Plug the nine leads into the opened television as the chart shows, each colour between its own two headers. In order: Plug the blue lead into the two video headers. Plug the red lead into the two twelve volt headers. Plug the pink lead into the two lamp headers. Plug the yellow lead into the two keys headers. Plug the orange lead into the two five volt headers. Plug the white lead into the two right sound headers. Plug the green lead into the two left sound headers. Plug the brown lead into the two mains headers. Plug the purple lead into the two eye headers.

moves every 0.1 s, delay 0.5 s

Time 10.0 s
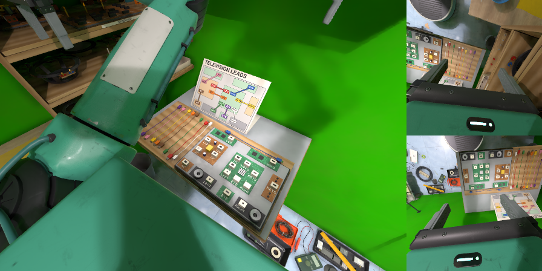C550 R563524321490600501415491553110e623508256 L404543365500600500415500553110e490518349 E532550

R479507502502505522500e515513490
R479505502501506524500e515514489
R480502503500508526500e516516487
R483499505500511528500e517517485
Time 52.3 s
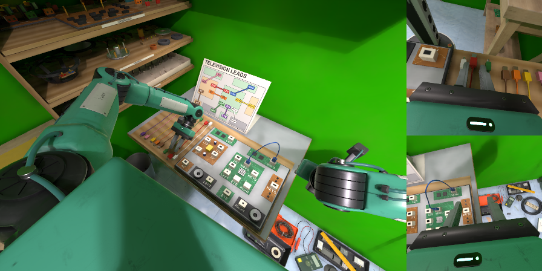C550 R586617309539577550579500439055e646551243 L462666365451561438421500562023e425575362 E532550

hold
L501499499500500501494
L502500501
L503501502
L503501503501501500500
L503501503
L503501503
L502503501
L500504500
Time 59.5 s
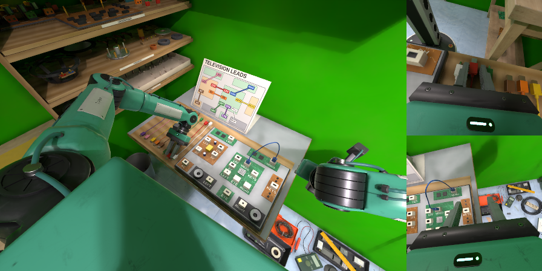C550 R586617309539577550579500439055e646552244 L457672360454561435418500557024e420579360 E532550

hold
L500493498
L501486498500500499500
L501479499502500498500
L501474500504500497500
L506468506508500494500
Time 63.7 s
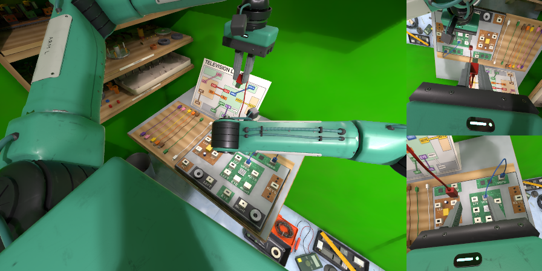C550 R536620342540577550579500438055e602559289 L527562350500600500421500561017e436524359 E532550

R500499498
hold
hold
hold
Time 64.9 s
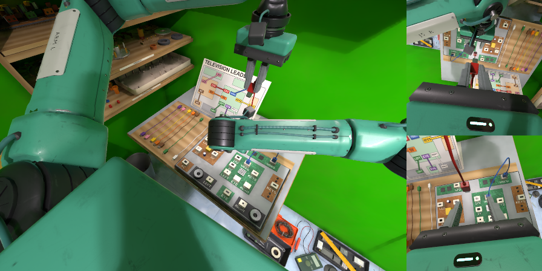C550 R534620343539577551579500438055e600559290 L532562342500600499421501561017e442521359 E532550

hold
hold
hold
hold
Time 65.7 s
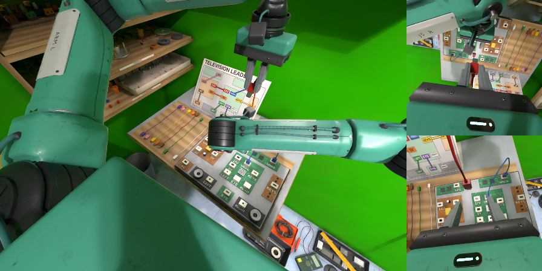C550 R534620343539577551579500438055e600559290 L532562342500600499421501561017e442521359 E532550

R506498511501500500490
R510498516
R512498519500500499495
R511498516
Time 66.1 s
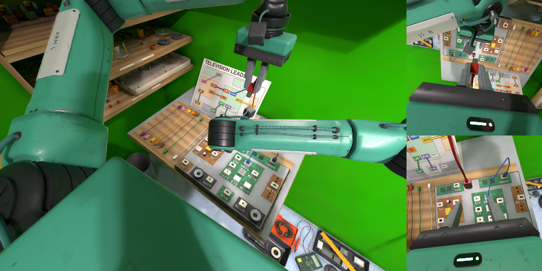C550 R534620343539577551579500438055e600559290 L532562342500600499421501561017e442521359 E532550

R508498509
R505499504
R502499500
hold
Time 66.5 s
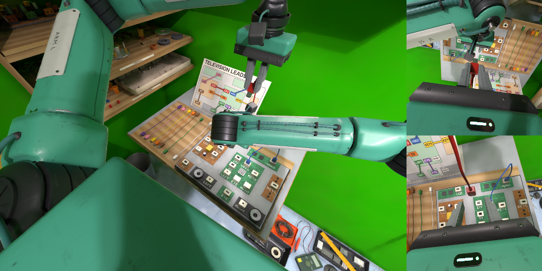C550 R537619349540576551579500438040e601559290 L532562342500600500421501561017e442521359 E532550

R500499498500500500460
hold
hold
hold
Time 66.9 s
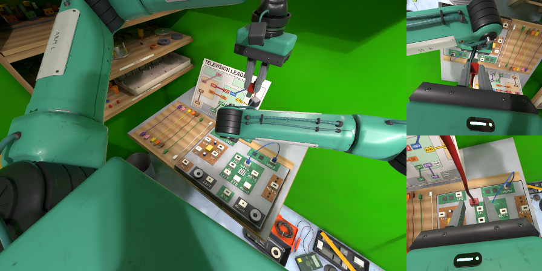C550 R540619353540576551579500439040e601558289 L532562341500600499421501561017e442521359 E532550

hold
hold
R501506498 L497509503501500500500
R502513498501500500500 L494520509502500499500
R502522499 L488533515503500498500
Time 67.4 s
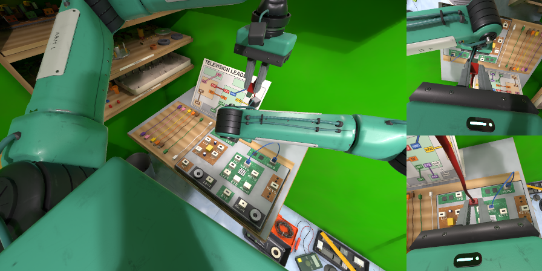C550 R540619353540576551579499439018e601558289 L532562341500600499421501561017e442521359 E532550

R502529498501500500500 L484543520504500497500
R502534497501500500500 L481550523504500497500e472528504
R503534497 L481551524504500497500e473527502
R503534498501500500500 L484549521504500497500e477526501
R503534499 L487548519504500497500e481524500
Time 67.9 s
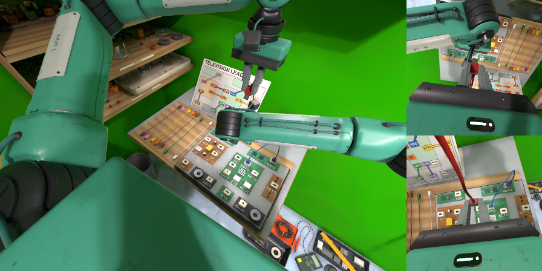C550 R540622353540576551579500439017e601560290 L531567344501600501421500561017e440523360 E532550

R501532499501500499500 L488546518504500497500
R500530498 L489542517504500498500
R499521498 L492531511503500498500
R500512499 L496519506502500499500
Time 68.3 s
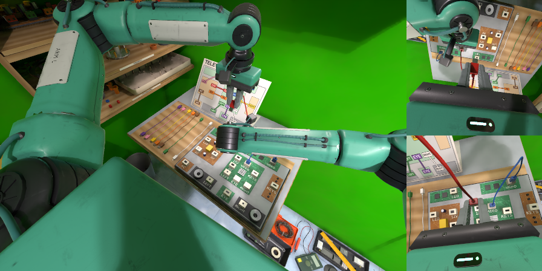C550 R541636352540575552579500438017e601568289 L524587354505600506421500561017e429535361 E532550

R500506498 L499508502502500499500
R501505498 L500504500
L500501499
hold
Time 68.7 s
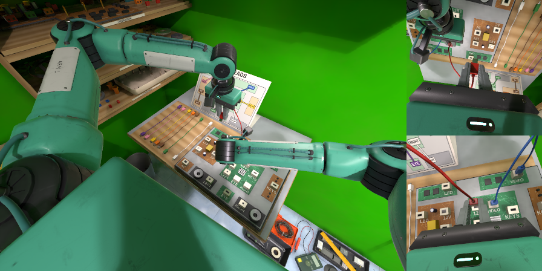C550 R542651352541574552579500438017e599576289 L518608362509599511421500561017e421544361 E532550

L500499499
hold
R500499499
R500499500e499497501
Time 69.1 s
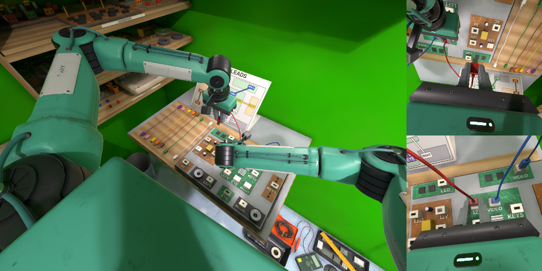C550 R542655352541574553579500438017e598579289 L517614365511598514421500562017e419548361 E532550

R501500500
R501502500
R501505499
R500505499
R500505498
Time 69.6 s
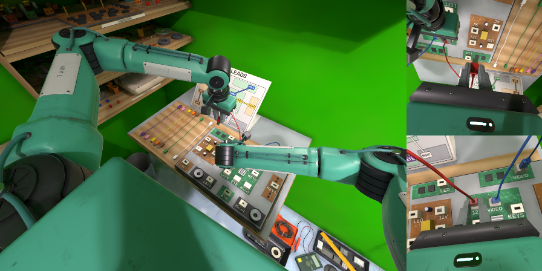C550 R542655353541574553579500438017e598579289 L517614365511598514421500561017e419548361 E532550

R500505498
R500505498
R500505499
R500506499
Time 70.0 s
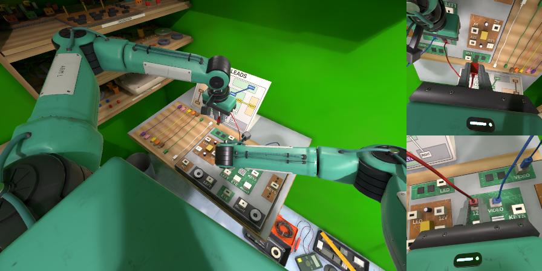C550 R542657353541574553579500438017e597579289 L517614365511598514421500561017e419548361 E532550

R500506499
R500507499
R500508499
R500508499
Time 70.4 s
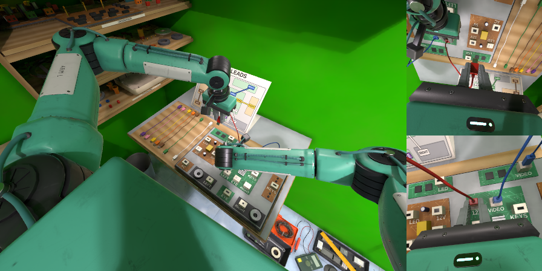C550 R542659353541574553579500438017e597581289 L517614365511598514421500561017e419548361 E532550

R500499499500500500500
R500499499500500501500
hold
hold
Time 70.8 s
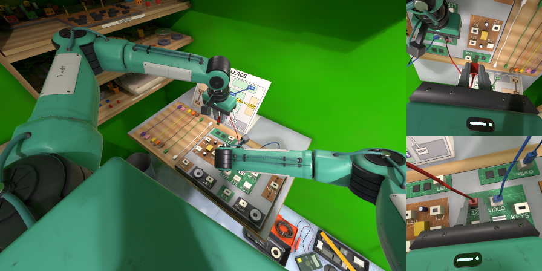C550 R542661354542574553579500438017e596582289 L517614365511598514421500561017e419548361 E532550

hold
hold
R500500499
R500501499
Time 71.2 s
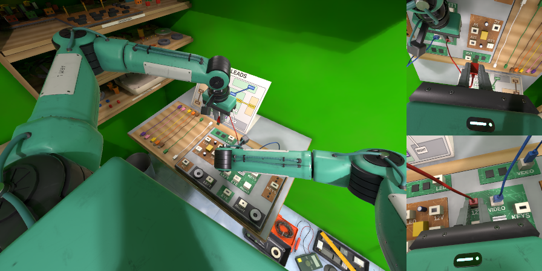C550 R542661353542574553579500438017e596582289 L517614365511598514421500561017e419548361 E532550

hold
hold
hold
R500499499500500500500
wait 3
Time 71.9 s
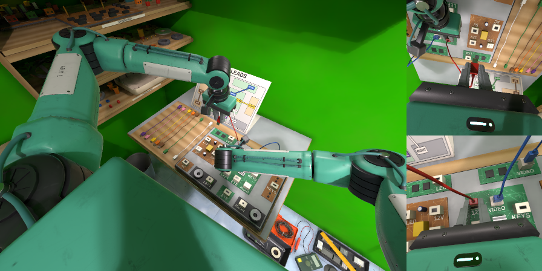C550 R542661353542574553578500438017e596582289 L517614365511598514421500561017e419548361 E532550

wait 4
R500499498500500500514
R500499498500500500513
hold
hold
R500497498
R497491494500500501500
R495484491
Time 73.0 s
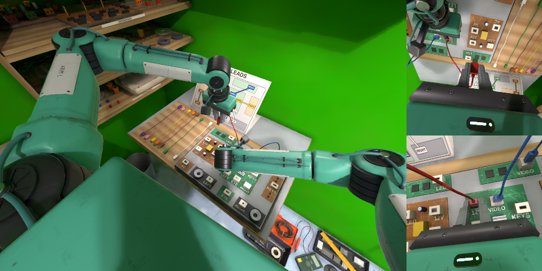C550 R542661353542574553578500438029e596582289 L517614365511598514421500561017e419548361 E532550

R496474492
R500466493500500500505 L501501499501500499500
R507456490 L502510500504500497500
R514449484499500501509 L504521501509500494500
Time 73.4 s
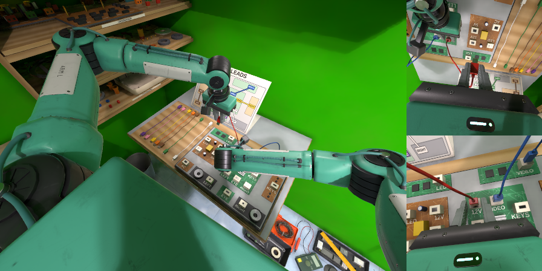C550 R542661353542574553578500438030e596582289 L517614365511598514421500561017e419548361 E532550

R522450478 L507532503514500490500
R527453472498499501508 L509540505516500487500
R528457469 L508543504516500486500
R525463471499500500503e529473480 L507540502515500488500e497529499
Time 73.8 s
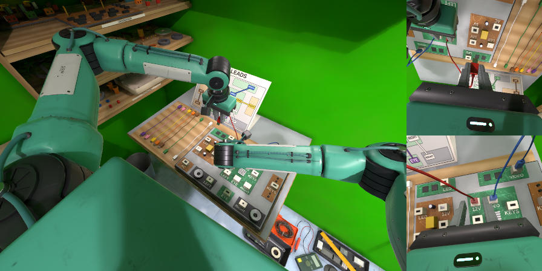C550 R541648349541574553579500438035e599577289 L517615365512598515421500562017e419548361 E532550

R518473478 L505536501512500491500e502524500
R512483486499500500500 L504533501508500494500
R506492493 L502532500505500496500
L501531500503500497500
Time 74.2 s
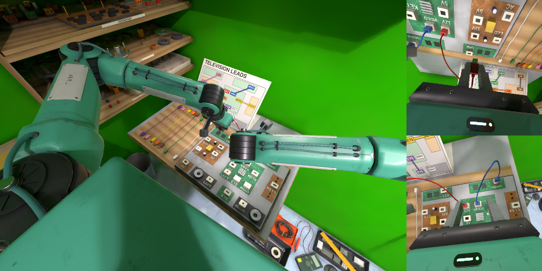C550 R550628340539576552579501439052e612564283 L520630367526590534421500561017e417556361 E532550

L500524499502500498500
L500516499
L500508498
L500504498501500500500
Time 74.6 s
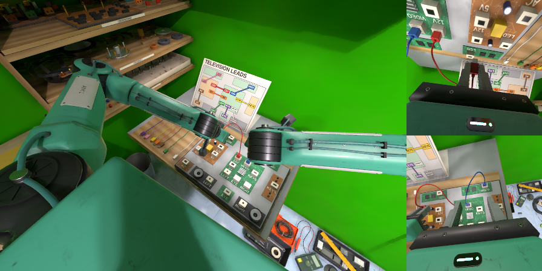C550 R557617332539577551580500439055e621555277 L522645369536581547421500561017e417567360 E532550

hold
hold
hold
L501500499
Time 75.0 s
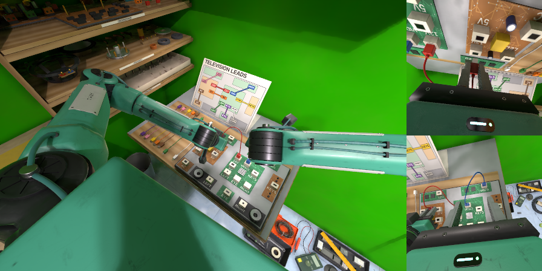C550 R557617332539577551579500439055e622554276 L522655369538579549421500561017e418574359 E532550

L501503499
L501504499
L501504499e503500501
L501505498e504501501
L500505498e504501501
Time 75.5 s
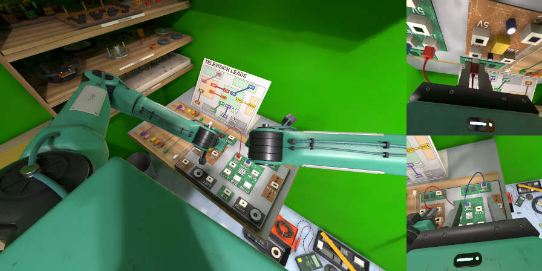C550 R557617332539577551579500439055e622554276 L522656369538578549421500561017e418575359 E532550

L500505499
L500505500
L500506500
L501507500500500500500
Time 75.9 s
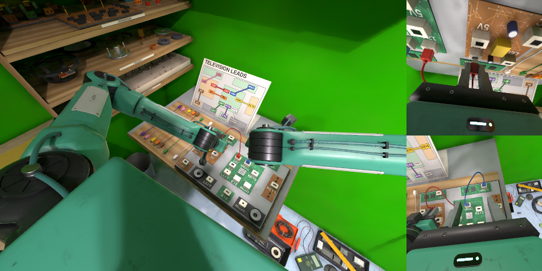C550 R557617332539577551579500439055e622555276 L522658369538578549421500561017e419577359 E532550

L501508500
L501508500
L501508500
L501499499500500500500
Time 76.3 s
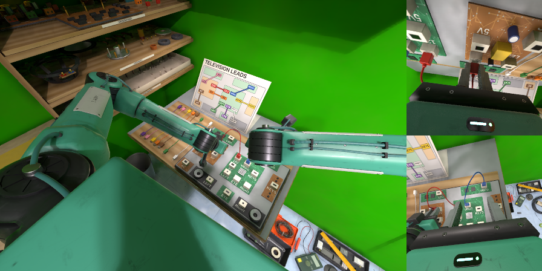C550 R557617332539577551579500439055e622555276 L522660369538578549421500561017e420577360 E532550

L501499500
hold
L501499500500500500500
hold
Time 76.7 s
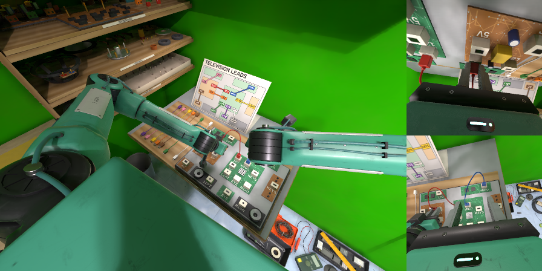C550 R557617332539577551579500439055e622555277 L522662369539577550421500561017e420579360 E532550

hold
L501500500500500500500
L500501500
hold
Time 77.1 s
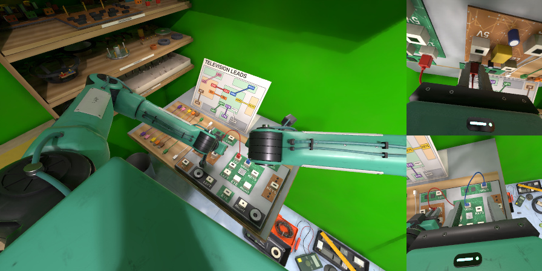C550 R557617332539577551579500439055e622555276 L522662369538578549421500561017e419578359 E532550

hold
L500499499
hold
hold
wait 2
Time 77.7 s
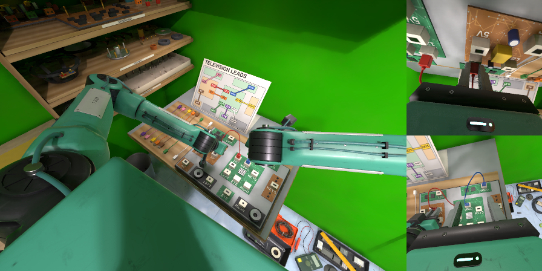C550 R557617332539577551579500439055e622555276 L522662369539578549421500561017e419579360 E532550

hold
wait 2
L500499498500500500515
L500499498500500500513
hold
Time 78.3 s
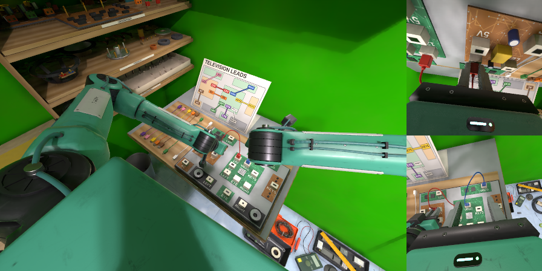C550 R557617332539577551579500439055e621555276 L522662369539578549421500561017e419578359 E532550

hold
L500497498
L496491494
L490486492499500502500
L479487496495500505500
L466493502490500508503
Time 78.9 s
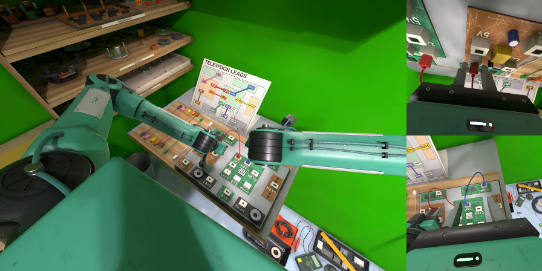C550 R557617332539577551579500439055e621555276 L522662368539578549421501561030e419578359 E532550

L454500509485500511500e472473492
L445504513482500514500e471473490
L441504515480500516495e473477489
L439503514480500516500e477481489
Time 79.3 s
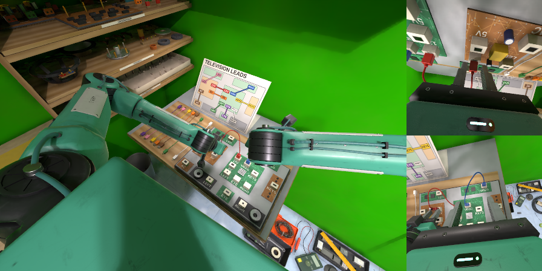C550 R557617332539577551579500439055e621555276 L520659367538579549421500561030e417577359 E532550

L439501514480500516500
L437501515479500517500
L437502515479500517500
L437502515480500517500
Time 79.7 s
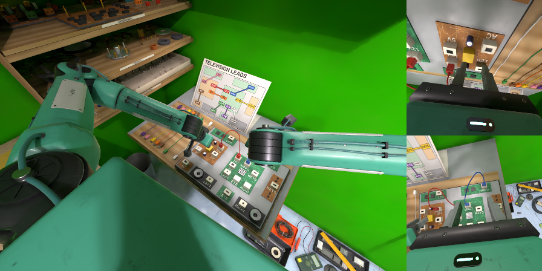C550 R557617332539577551579500439055e622555276 L501658370525592532421500561033e404566355 E532550

L437500515480500517500e506500504
L437499515479500517497e511500507
L437498516479500517507e516503510
L438498516479500518500e524507514
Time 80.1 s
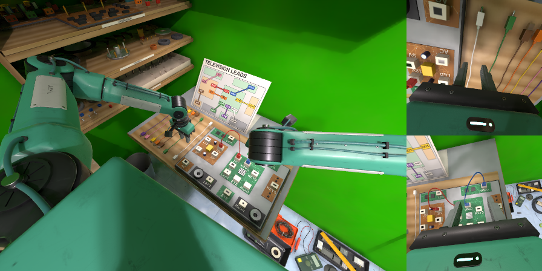C550 R557617332539577551579500439055e622555276 L475659377502600502421500561028e395561350 E532550

L444502514478501519500
L455508510479501518500
L474511504484500514500
L492509499490500509500
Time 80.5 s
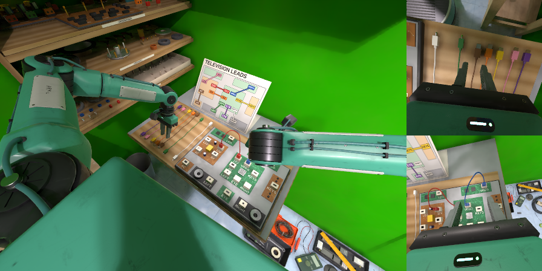C550 R557617332539577551579500439055e622555276 L448660384479594472421501561025e396560350 E532550

L498507497494501506500
L500504497497501504500
hold
hold
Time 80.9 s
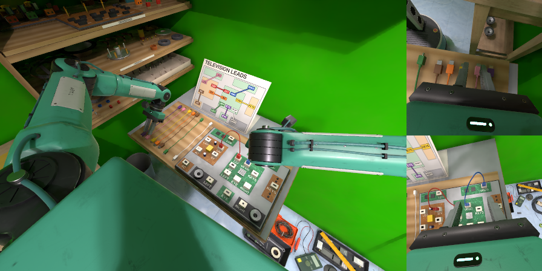C550 R557618332539577551579500439055e622555276 L425662390458572445421501561025e407566356 E532550

hold
L501500500
L502501501
L503503502
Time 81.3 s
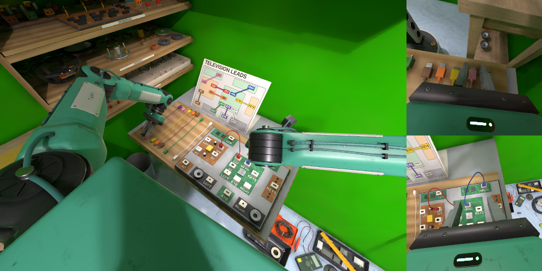C550 R557618332539577551579500439055e622555276 L422666390452562438421500561025e416572359 E532550

L502504501
L501504499
L500504498
L500505498
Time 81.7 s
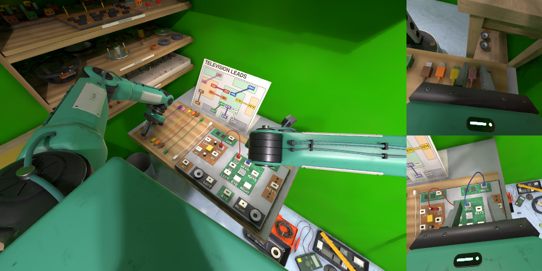C550 R557618332539577551579500439055e622555276 L422667390451561438421500562025e416573359 E532550

L500505498
L500504498
L500504498
L500504498
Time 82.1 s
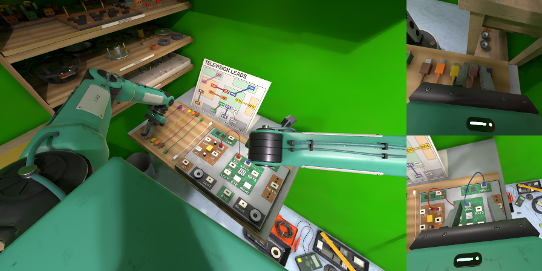C550 R557618332539577551579500439055e622555276 L423669391451561438421500562025e418575359 E532550

L500504498
L500504499
L500498498
L501498498
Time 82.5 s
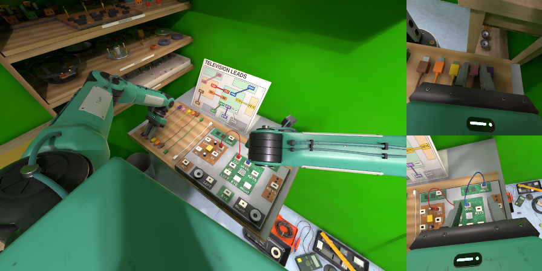C550 R557618332539577551579500439055e622555276 L423671391451561438421500562025e419577359 E532550

L500499499
hold
hold
hold
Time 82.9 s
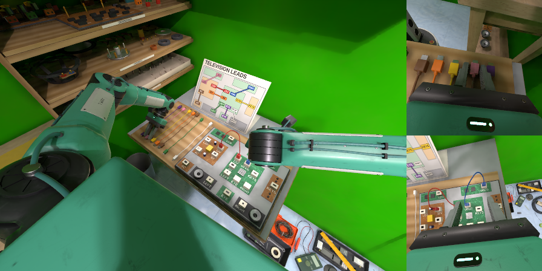C550 R557618332539577551579500439055e622555276 L423673391451561438421500561025e420578360 E532550

L500499499500500500475
hold
L501499499
hold
hold
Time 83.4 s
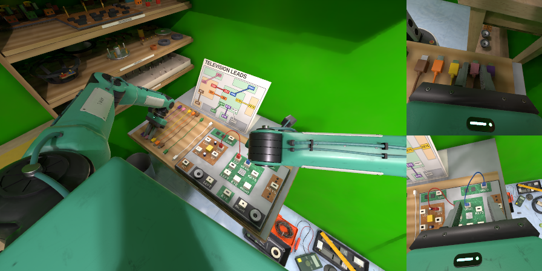C550 R557618332539577551579500439055e622555276 L423673391451561438421500562025e420578359 E532550

hold
L501492498501500500500
L501485499
L501478499502500498500
L501474500504500497500
L506468506509499494500
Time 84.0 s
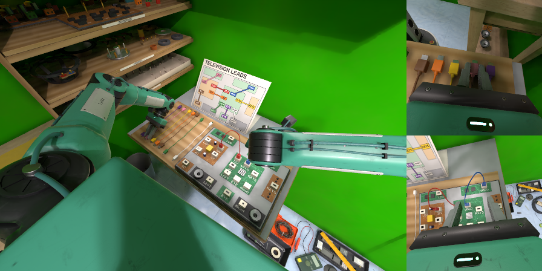C550 R557618332539577551579500439055e622555276 L423673391451561438421500562017e421578360 E532550

L512463513513499490500
L520460523517500486500e477471492
L526460530519500485500
L531462536519500485500
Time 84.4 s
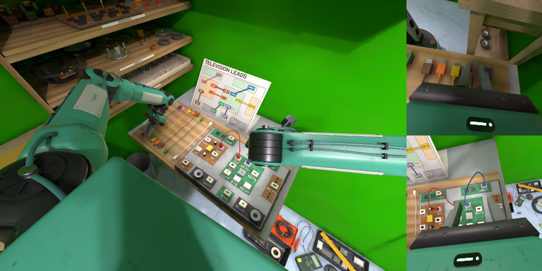C550 R557618332539577551579500439055e622555276 L423666391452564439421500562017e417574359 E532550

L534466540518500486500
L535470543517500487500
L536473544516500488500e515490507
L536473542515500488500
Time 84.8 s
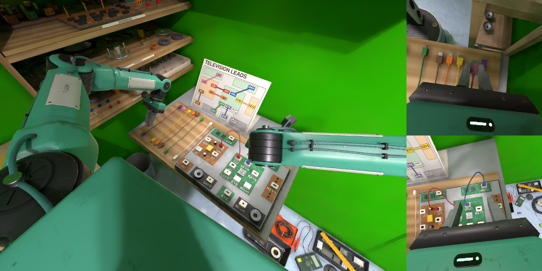C550 R557618332539577551579500439055e622555276 L430651399465582455421500561017e405562355 E532550

L535472540514500489500
L528473533512500491500
L521472525509500493500
L512472514506500496500
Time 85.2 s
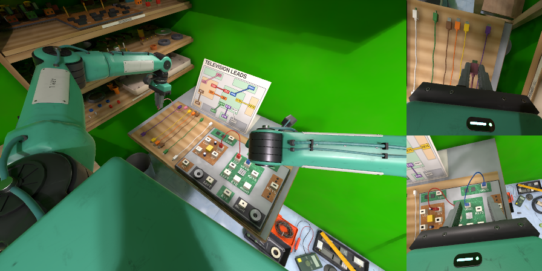C550 R557618332539577551579500439055e622555276 L444637417483596478421500561017e403556354 E532550

L506471506503500498500e505490501
L503470501e505489501
L502469498e505488501
L504465494
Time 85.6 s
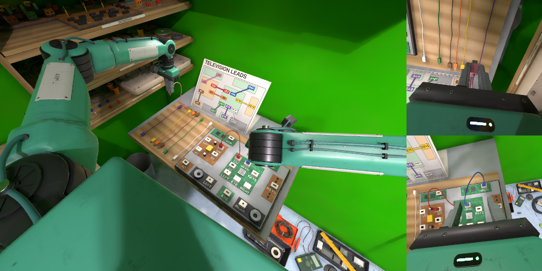C550 R557618332539577551579500439055e622555276 L457626433497600496421500561017e409553357 E532550

L508460490
L513451485
L517444481
L522440477e506478498
